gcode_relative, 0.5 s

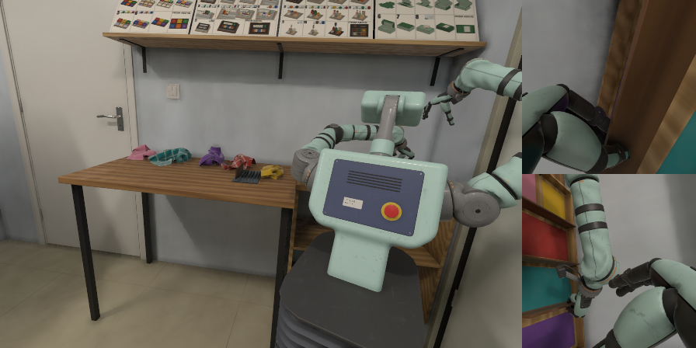R 456 -154 1134, 46 -16 -87, 57 81 15, 81, tips 13 -10 103, 18 89 104, 3 90 105. L 731 -76 903, 51 21 -84, -38 93 0, 1, tips 13 -31 104, 20 -43 106, 3 -46 105. Base. Camera -697 -42 1158, 85 45 -27, 48 -88 6

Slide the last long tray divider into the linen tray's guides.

T2 G91 G1 X9.5 Y-21.9 Z-13.7 A0.3 B0.0 C-0.1 S0.0
T2 M100 (index) -0.4 1.3 -0.4
